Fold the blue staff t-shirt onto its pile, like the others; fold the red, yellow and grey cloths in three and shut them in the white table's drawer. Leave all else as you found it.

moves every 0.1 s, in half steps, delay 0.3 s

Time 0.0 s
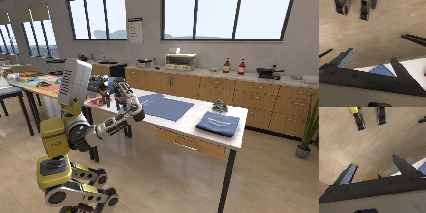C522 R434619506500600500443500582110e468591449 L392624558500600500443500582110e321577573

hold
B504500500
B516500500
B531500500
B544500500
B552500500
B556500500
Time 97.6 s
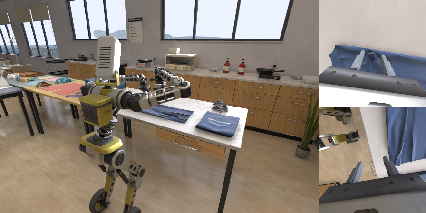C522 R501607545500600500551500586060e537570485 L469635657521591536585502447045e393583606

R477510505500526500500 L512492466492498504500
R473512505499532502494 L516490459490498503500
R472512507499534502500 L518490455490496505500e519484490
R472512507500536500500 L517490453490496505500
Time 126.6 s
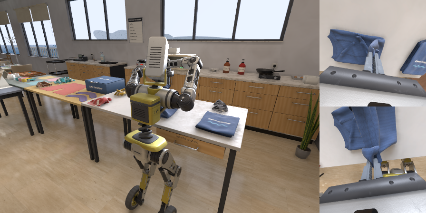C522 R496601581484598509585518450007e560538531 L521600629510599495586489449005e451570616

hold
L500498500
hold
hold
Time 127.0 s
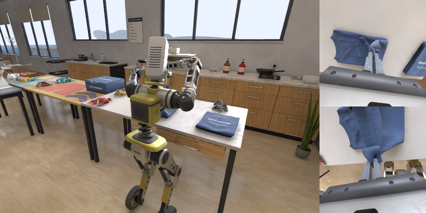C522 R492603583479597512584524451007e560540533 L518603631509599495586489450005e447572616

hold
R502500501 L502500501
L503500499 B500500501
L503500499 B500500503
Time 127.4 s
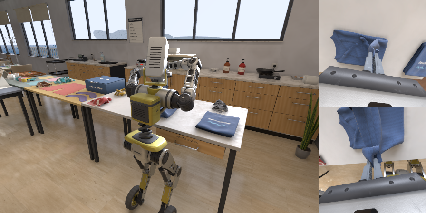C522 R492603583479597512584524451007e560539533 L518603631509599495586489450005e447572616

R503500499 L503500499 B500500504
R503500499500502500500 L504500499500502500500 B500500506
R504500499 L509500499 B500500507
R506500500500502500500 L509500499500502500500 B500500508
R508500501500502500500 L511500498 B500500510
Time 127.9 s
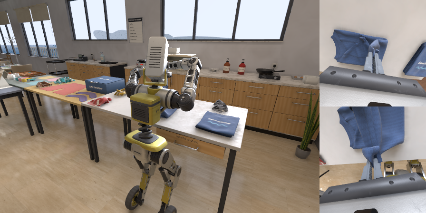C522 R492603583479597512584524452007e560539533 L517603631509599495586489450005e446571616

R509500499500504500500 L514500496502504501500 B500500511
R509500499500504500500 L516500497 B500500512
R511500500500504500500 L518500496500504500500 B500500513
R513500500500504500500 L520500497500506500500 B500500514
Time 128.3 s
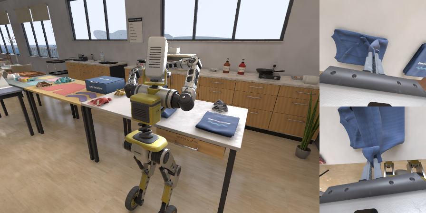C522 R491603583479597512585524452007e560539534 L516603631509599495587489451005e445571615

R515500499500506500500 L523500495500506500500 B500500514
R515500499500506500500 L525500494500504500500 B500500515
R515500499500506500500 L525500494500506500500 B500500516
R517500500500506500500 L525500494500506500500 B500500517
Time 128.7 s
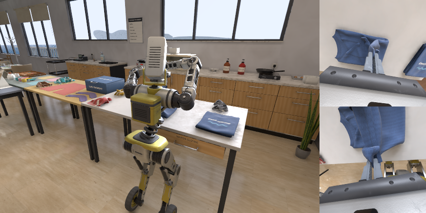C522 R490603583479597512585524453007e561539536 L515603631509599495587489451005e445571613

R517500500500506500500 L525500494500506500500 B500500517
R518498498500506500500 L528500493500506500500 B500500517
R518498498500506500500 L530500494502506501500 B500500517
R500500500500500500500 L499500502500500500500 B500500500
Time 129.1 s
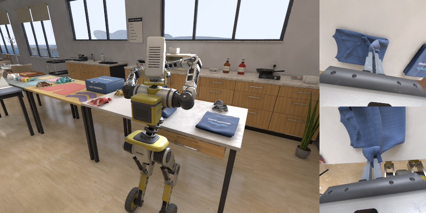C522 R490603583479597512585524453007e561538538 L514603632510599495587489452005e445571611

hold
hold
R499500502
hold
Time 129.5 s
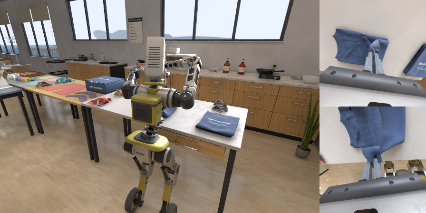C522 R490603583479597512585524453007e562538539 L514603631510599495587489452005e444570610

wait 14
R497502501 L495500502 B500500496
B500500492
R497500501500498500500 L497500501 B500500502
R496498501 L494500500500498500500
R492500499500498500500 L489500502
R499502502500500500500 L499502502
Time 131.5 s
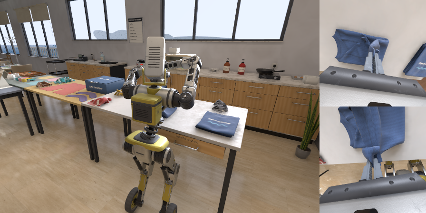C522 R490603583479597512585524452007e562538538 L515603632510599495587489451005e445570610

R506500500 L509500499
hold
hold
L502500501
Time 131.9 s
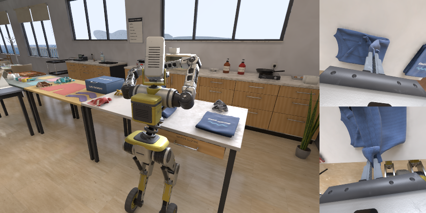C522 R488603583479597512586524454007e561538540 L512603632510599495588488453005e443571610

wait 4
R494508506501502503500 L494510504501502503500
R485518512502502505500 L486520510502502505500
R478528515502500507500 L478530515502500505500
R472534520504500508500 L475536517502500505500
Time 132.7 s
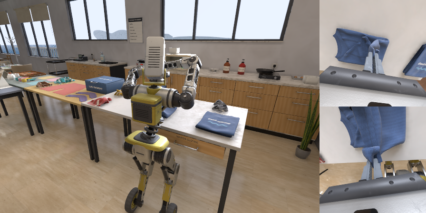C522 R489603583479597512585524454007e561538539 L513603632510599495588489453005e444570610

R469538521504502508500 L473538518504502508500
R469538521506502508500 L472540520504502508500
R470540519506500508500 L472542520504500508500
R471540517503500510500 L473540518504500506500
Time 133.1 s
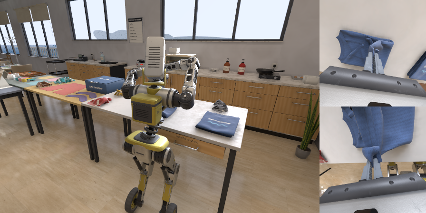C522 R484609586475596514584529454007e559540543 L509608634507600496587492452004e441573610

R471540517503502510500 L473540516504502506500
R473540518504502508500 L473542518
R473542518504500506500 L473542516
R473542516504500506500 L471542515
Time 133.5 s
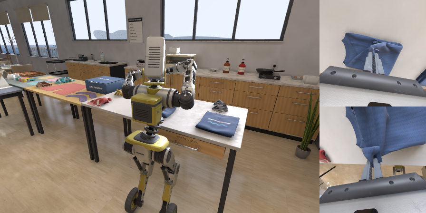C522 R478617590469594517582535454007e555545547 L503617638502600499587498451004e437576611

R474542514504500506500 L473542516
R475542517504500506500 L473544516
R476544515504500508500 L475544517
R476544515 L476544515
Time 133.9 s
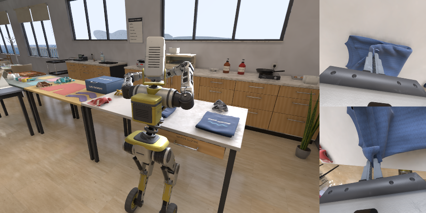C522 R471626594465592520580540455007e550549551 L497626642500600500587500451004e432581611

R476544515502500505500 L476544515
R476544515504500506500e481534517 L476546515
R478544514502500505500e487542519 L476546515
R478544514502500505500e489548519 L476544515
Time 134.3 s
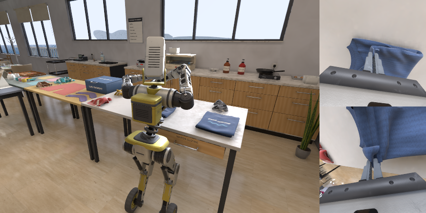C522 R466635597461590522578545456007e545555555 L491635645500600500587500451004e428585611

R481542512e492548516 L479542512
R483538511501500503500e493546514 L481538510
R487530508501502503500e494538511 L486530510
R492522506e495526507 L491522507
